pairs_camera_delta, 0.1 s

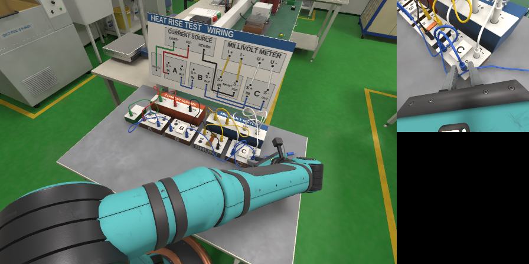R 216 110 737, -37 -4 93, 87 -37 33, 26. Camera 1484, 2 -65 -76

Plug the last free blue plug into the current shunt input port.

position x=+3 y=-1 z=-7 rotation rx=-0.1 ry=+0.0 rz=+0.0
